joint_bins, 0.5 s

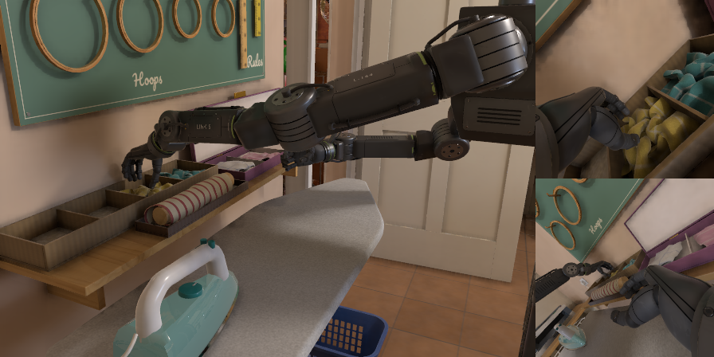R joints 20 27 -29 83 119 -40 -1, 532 -57 1040, -16 98 -9, 99 16 0, 30, tips 13 18 104, 17 60 105, 4 61 105, -10 61 102, -23 63 91. L joints 67 22 -62 36 53 -32 13, 772 253 1031, 26 -2 -97, -96 6 -26, 35, tips 13 -15 105, 18 -63 106, 3 -63 105, -11 -63 102, -23 -65 92. Torso joints 869. Base. Camera -9 1013 1366, 48 -82 -30, -86 -50 0

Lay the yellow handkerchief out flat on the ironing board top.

128 128 128 128 128 128 128 94 128 128 128 128 128 128 128 128 128 128 128 128 128 128 128 128 127 129 125 129 129 125 109 128 128 128 128 128 128 128 128 128 128 128 128 128 128 128 128 128 128 128
